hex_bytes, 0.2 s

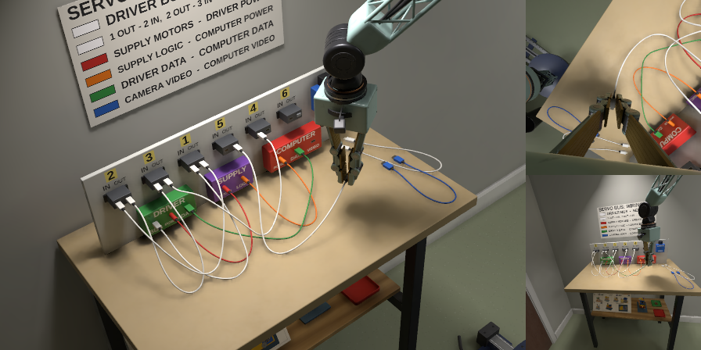R 116 1079 1298, 2 100 6, -92 -1 39, 12. Base. Camera 1198, -5 64 77, 100 8 0

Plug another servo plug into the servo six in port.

7BB8496D37F67F1638FF8800800800
